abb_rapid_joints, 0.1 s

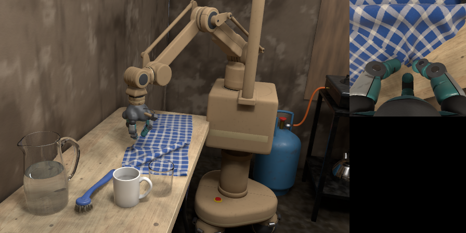R joints -60 62 125 0 90 31, 378 602 83, 0 -1 -100, 87 48 0, 22, tips 0 -25 120, 17 10 120, -17 10 120. Torso joints 64. Camera -14 1713 592, 20 -91 -35, -97 -23 4
MoveAbsJ [-60.0,61.6,124.9,-0.3,90.2,31.0], vmax, fine, tool0;
g_MoveTo 22.2;
Set_thumb [0.0,-24.5,120.2];
Set_index [17.4,10.1,119.6];
Set_middle [-17.2,9.9,119.9];
Set_torso [64.5];

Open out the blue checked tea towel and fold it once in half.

MoveAbsJ [-60.0,61.5,124.6,-0.2,90.2,31.1], vmax, fine, tool0;
g_MoveTo 49.9;
Set_thumb [0.0,-36.5,120.2];
Set_index [31.4,18.1,119.6];
Set_middle [-31.2,17.9,119.9];
